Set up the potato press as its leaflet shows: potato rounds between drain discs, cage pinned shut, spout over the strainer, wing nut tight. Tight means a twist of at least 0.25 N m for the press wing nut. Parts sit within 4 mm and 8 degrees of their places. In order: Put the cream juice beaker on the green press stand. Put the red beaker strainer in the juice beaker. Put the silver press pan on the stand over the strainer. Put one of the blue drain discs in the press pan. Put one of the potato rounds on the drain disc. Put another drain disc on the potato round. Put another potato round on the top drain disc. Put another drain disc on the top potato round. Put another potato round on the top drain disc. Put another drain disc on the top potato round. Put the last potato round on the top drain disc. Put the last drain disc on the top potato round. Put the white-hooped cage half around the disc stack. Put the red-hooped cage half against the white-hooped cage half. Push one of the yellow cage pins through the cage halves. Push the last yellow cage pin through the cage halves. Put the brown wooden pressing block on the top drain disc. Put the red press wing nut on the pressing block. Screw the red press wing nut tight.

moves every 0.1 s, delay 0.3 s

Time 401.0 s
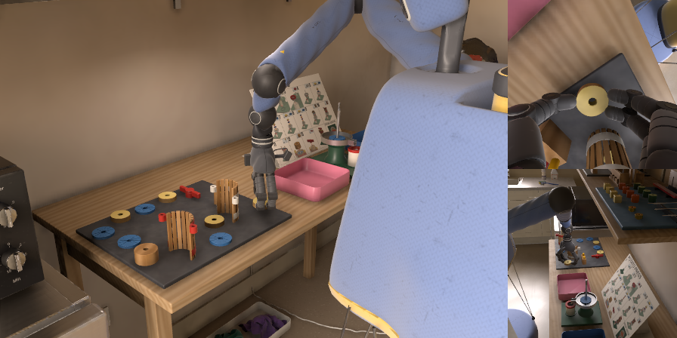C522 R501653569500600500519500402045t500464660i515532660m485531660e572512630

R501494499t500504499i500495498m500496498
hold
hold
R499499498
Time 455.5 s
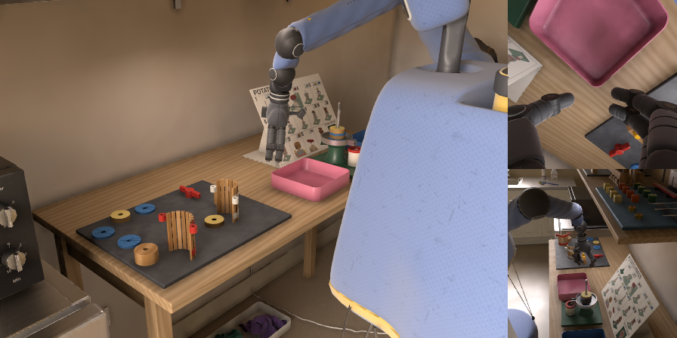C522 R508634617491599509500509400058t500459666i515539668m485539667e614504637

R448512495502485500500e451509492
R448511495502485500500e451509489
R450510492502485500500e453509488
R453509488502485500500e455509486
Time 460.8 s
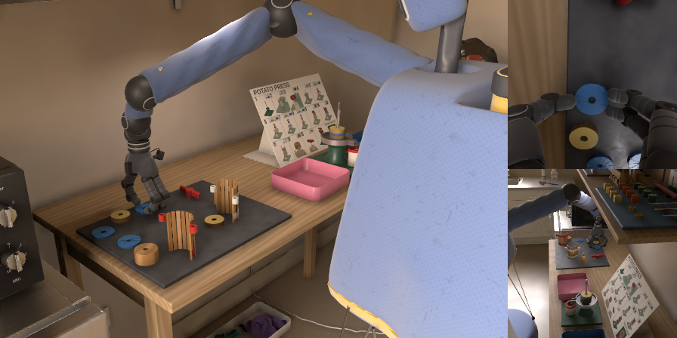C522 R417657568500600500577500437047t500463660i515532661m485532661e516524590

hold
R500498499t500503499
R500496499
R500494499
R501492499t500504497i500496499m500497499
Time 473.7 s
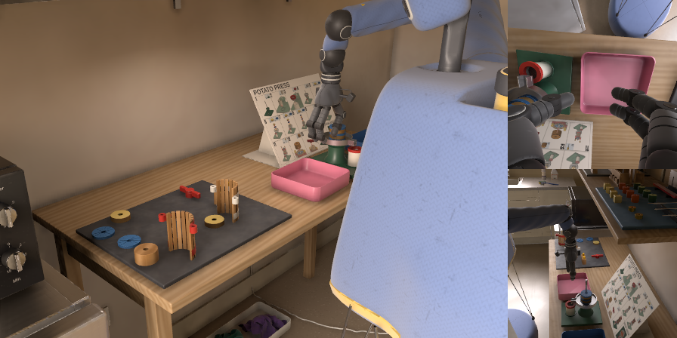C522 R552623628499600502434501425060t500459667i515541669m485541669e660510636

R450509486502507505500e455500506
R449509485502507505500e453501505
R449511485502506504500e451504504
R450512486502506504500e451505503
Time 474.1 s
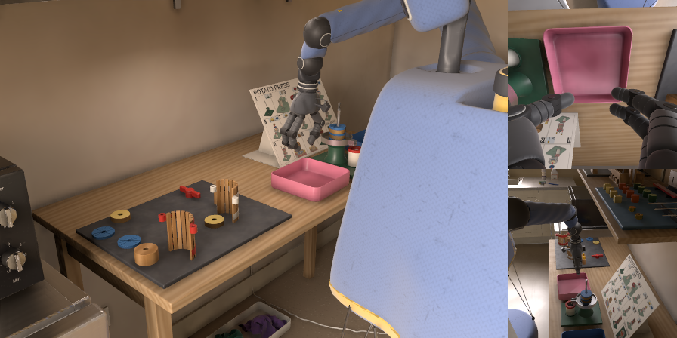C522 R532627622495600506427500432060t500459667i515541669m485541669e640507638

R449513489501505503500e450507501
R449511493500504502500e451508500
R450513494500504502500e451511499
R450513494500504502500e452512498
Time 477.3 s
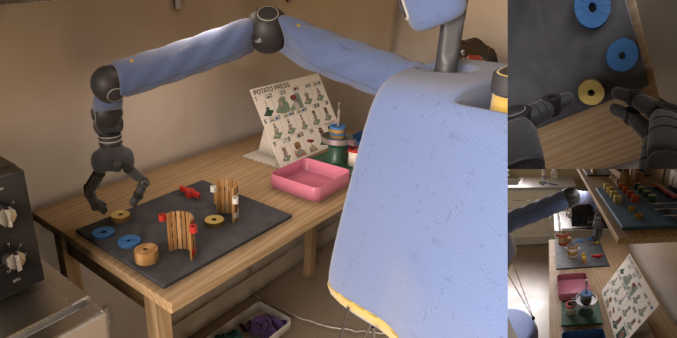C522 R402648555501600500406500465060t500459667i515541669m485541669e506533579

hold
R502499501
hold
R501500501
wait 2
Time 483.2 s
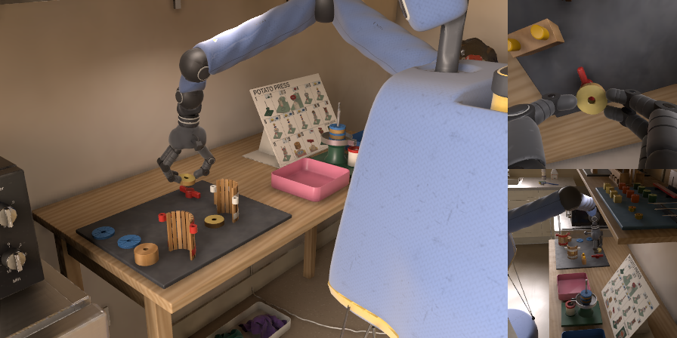C522 R446643593489599510411495454043t500465659i515530660m485530660e548517619

R541494528500496499500e541496518
R542492523500496498500
R546486515500496498500
R546481507500497498500
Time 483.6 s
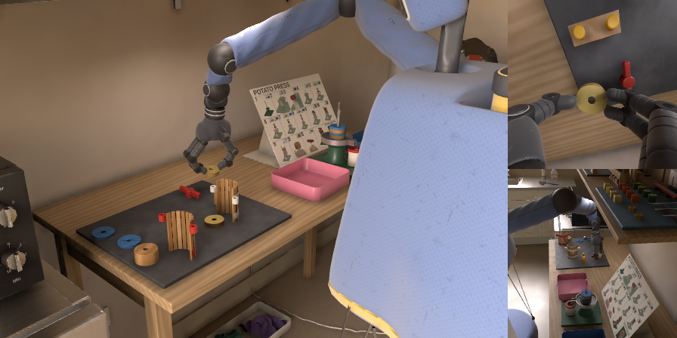C522 R463642607489599509413495450043t500465659i515530660m485530660e567514629

R547479503500497498500e545486507
R548480502500497498500e545486505
R547478503500496498500e547488504
R546478505499496498500e547491504
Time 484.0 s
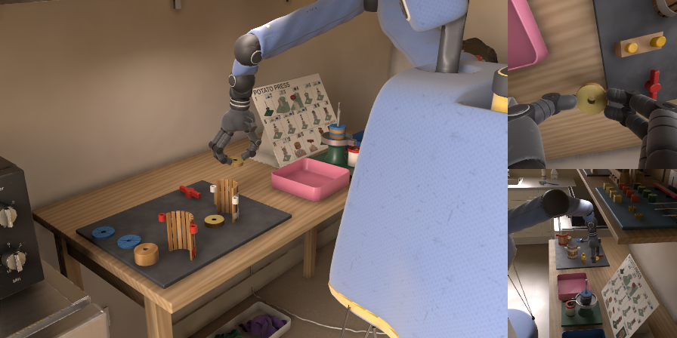C522 R483636613490599508416496446043t500465659i515530660m485530660e586511635

R546479506499497498500e547493503
R546481507499497498500e547495502
R546480507499496497500e548496499
R545478508499496497500e548497497
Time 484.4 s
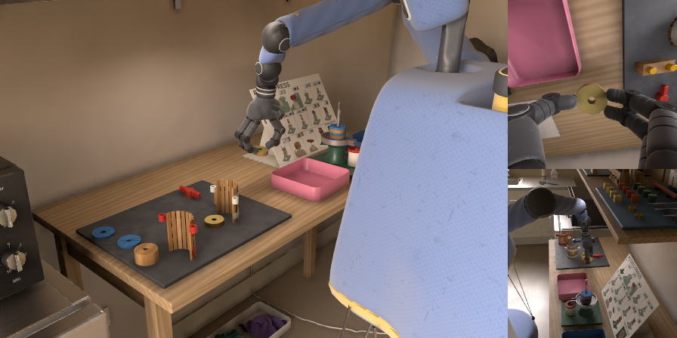C522 R502628616491599507419497441043t500465659i515530660m485530660e606505637

R545477510499495497500e549498497
R546477513499494497500e550499496
R545477516499494497500e549501495
R544477519499494497500e546503493
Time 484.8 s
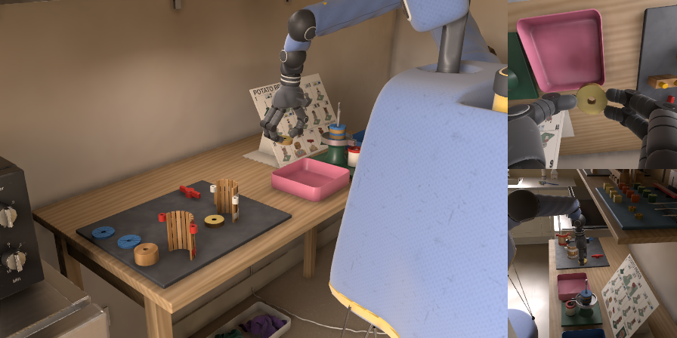C522 R522620619493600506423498437043t500465659i515530660m485530660e627503636

R542474520499494497500e543502492
R542473519499495497500e541502491
R541473521499495497500e539503490
R540477526500496497500e536506491
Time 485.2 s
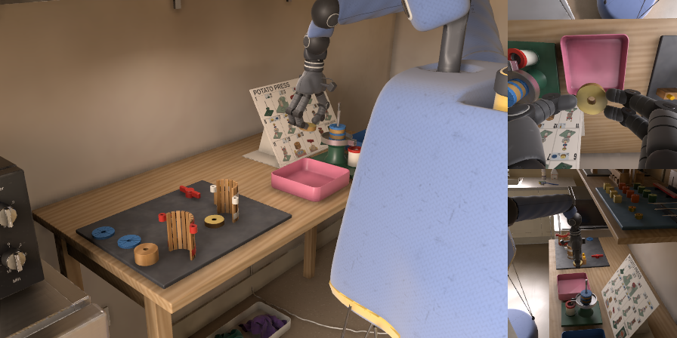C522 R540611627495600504429499430043t500465659i515530660m485530660e649503634

R535483534501499498500e531510494
R530488542501502499500e526512497
R527491545502503500500e523513498
R524492544503503501500e520512498
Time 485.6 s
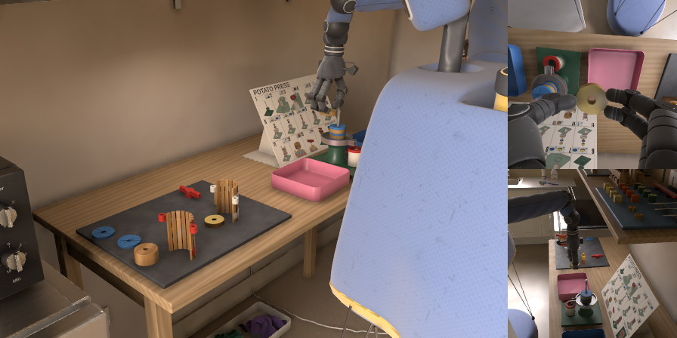C522 R557602637497600502434499425043t500465659i515530660m485530660e666505630

R519494541e513509499
R513498538502502500500e504505501
R506501531
R502502522
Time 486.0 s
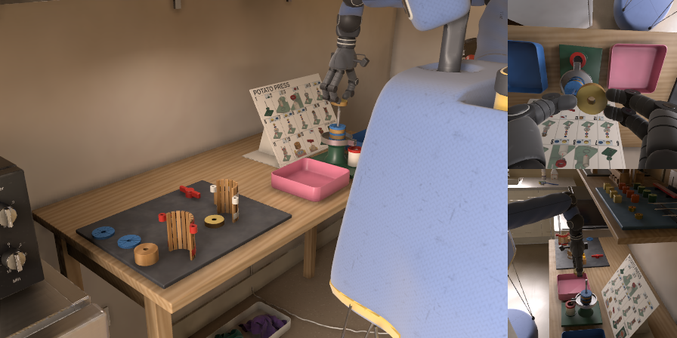C522 R568599656495600504431499427043t500465659i515530660m485530660e677510629

R500501511
hold
R500497499
hold
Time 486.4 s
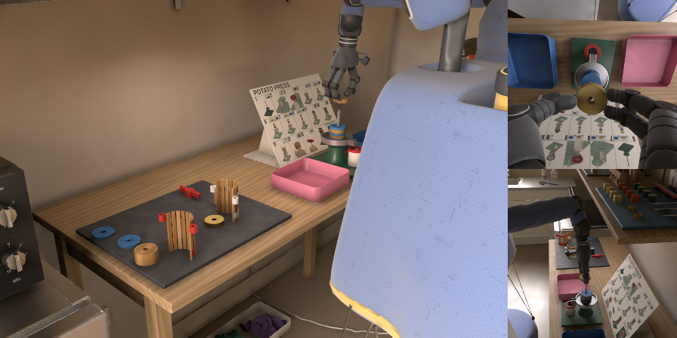C522 R571600668495600504430499428043t500465659i515530660m485530660e678511630

hold
hold
hold
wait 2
R499498497
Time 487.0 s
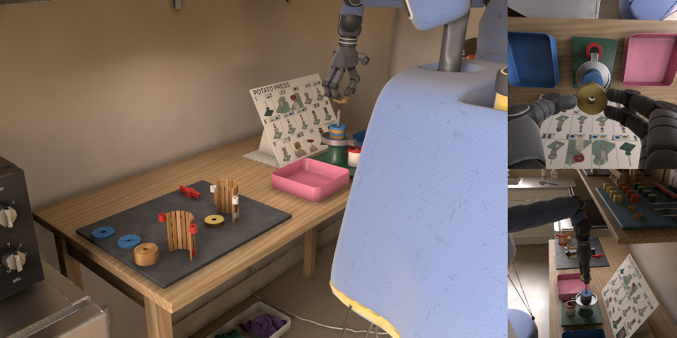C522 R571600668495600505430500428043t500465659i515530660m485530660e678511630

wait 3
R498499498
R497501498
R497503499
R499504499
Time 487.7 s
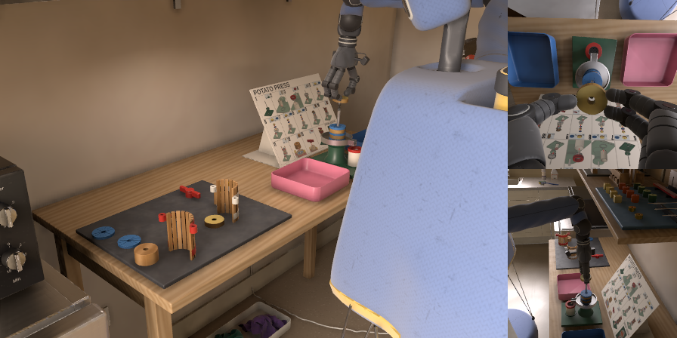C522 R570600668495600505430500428043t500465659i515530660m485530660e678511630

R500504498
R500505498
R499506498
R499506499
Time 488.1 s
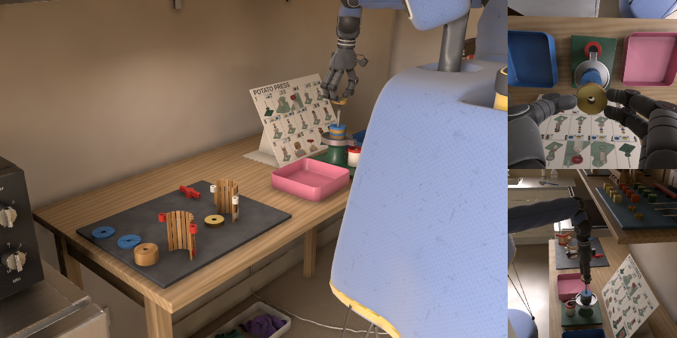C522 R569601668495600505430500428043t500465659i515530660m485530660e677512630

R500505499
R500505498
R500506498500500499500
R500507498499500499500
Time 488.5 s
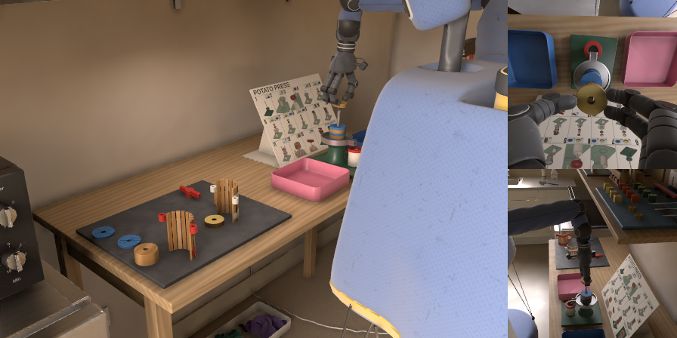C522 R569604668495600505430500428043t500465659i515529660m485530660e677513631

R500510499498500498500e495502503
R501513499498500498500e493502504
R500517499498500497500e491504506
R500520500497500497500e490507507
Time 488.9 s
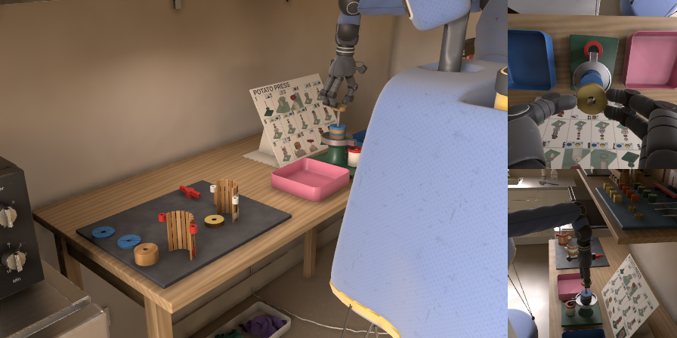C522 R569607668496600504430500428043t500465659i515529660m485530660e676514632

R500520500e494508507
R501516499e499509505
R501511498e501508504
R500509498e501507503
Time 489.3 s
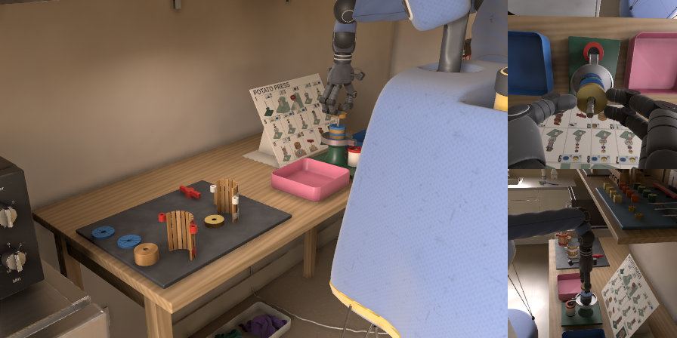C522 R570615668500600501430501428043t500465659i515529660m485530660e672515634

hold
R499500499
hold
hold
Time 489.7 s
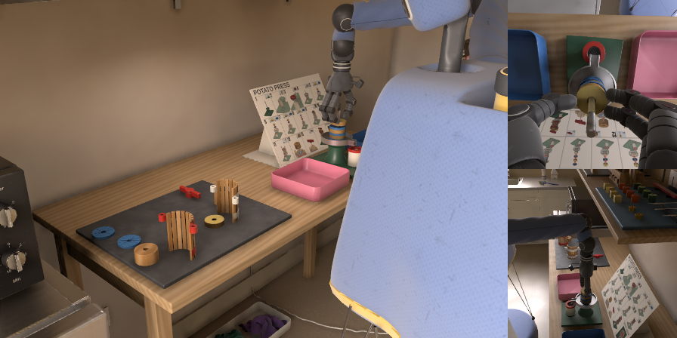C522 R570621668501600500430500428043t500465659i515529660m485530660e671517635

hold
Rt500503499i500498499m500498500
Rt500501500i500499500m500499500
Rt500499502i500502500m500502500
Rt500497505i500503500m500503500
Rt500496507i500505500m500505500
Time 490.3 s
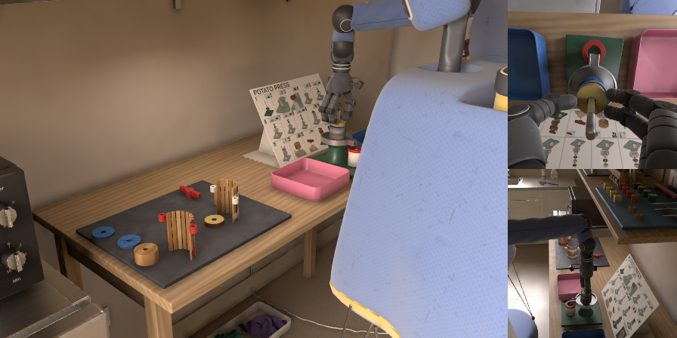C522 R570621668501600500430500428043t500465659i515529660m485530660e671517635

Rt500494509i500509508m500508508
Rt500496505m500507508
Rt500497501i500506507m500506507
Rt500500499
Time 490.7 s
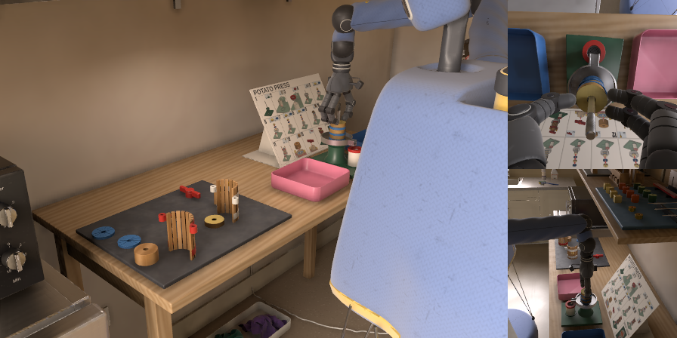C522 R570621668500600500430500428050t500461665i515533660m485533661e671517635

Rt500498500
Rt500501499
Rt500502498
Rt500501499
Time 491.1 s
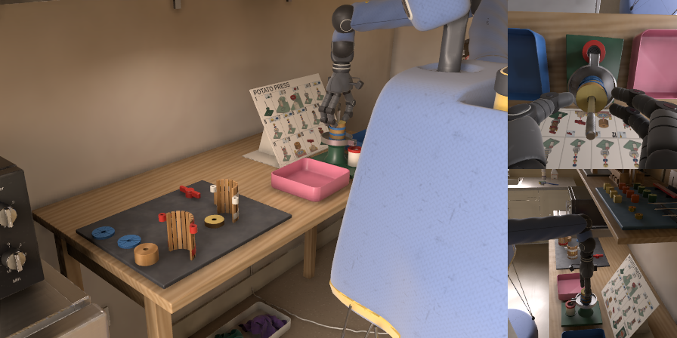C522 R570621668500600500430500428060t500458668i515540669m485540669e671517635

hold
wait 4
R506496493
R512493486
R519490476500499500500
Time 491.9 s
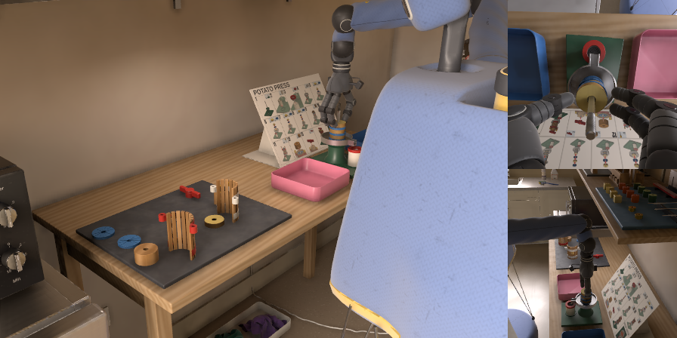C522 R570621668500600500430500428060t500458668i515540669m485541669e671517635

R520490467500497500500e527507491
R509493459500497500500e518504493
R494497454500497500500e503498497
R479498455499497499500e487491502
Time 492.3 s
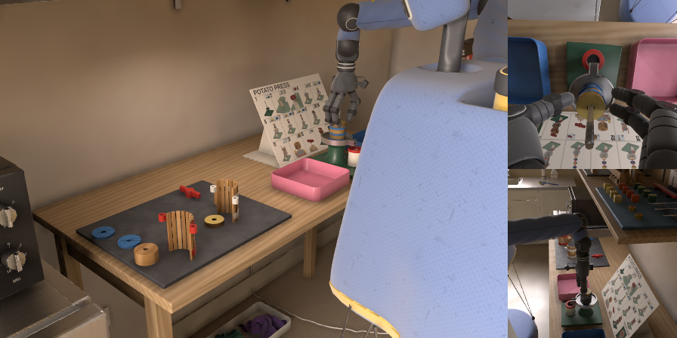C522 R574620664500600500431500428060t500458668i515540669m485541669e678519634

R470497458499497499500e476486504
R466497460499497500500e471484505
R465498462e469485505
R463499464e465485506
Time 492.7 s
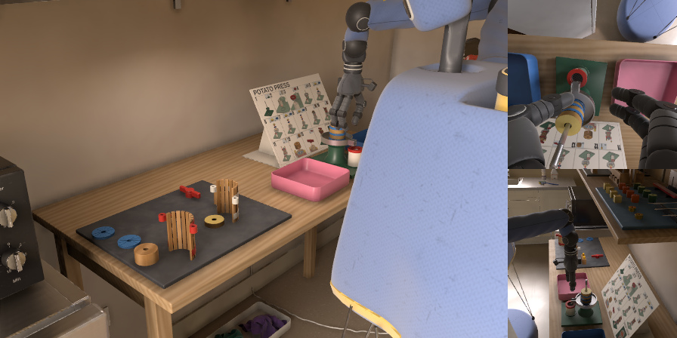C522 R574618646500600501434501425060t500458668i515540669m485541669e680517632

R460501465499499500500e460487506
R458501467e457488506
R457502468499500501500e456490506
R456502468e454490505
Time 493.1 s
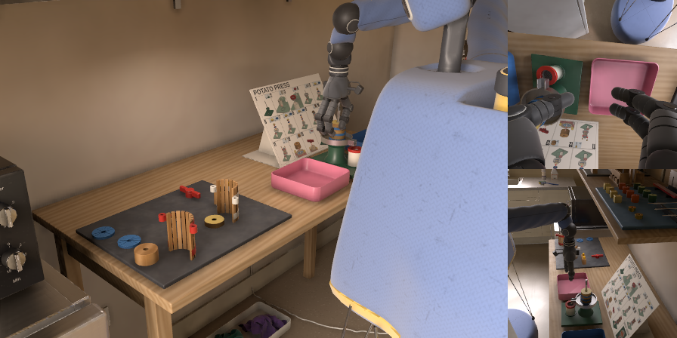C522 R560618631501600501436501423060t500458668i515540669m485541669e665509633

R456503468499501501500e452492503
R456504468e452494502
R456504468e452495501
R457503470e452496499
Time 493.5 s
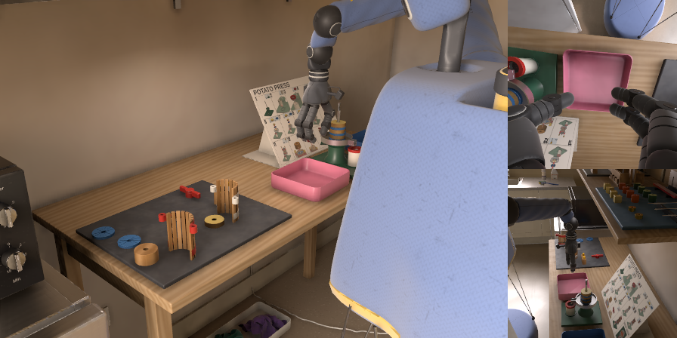C522 R542619618501600501436501423060t500458668i515540669m485541669e645502635

R455502470500501501500e451497498
R455502469e450499496
R455502467e449499494
R456503468499501501500e451500493
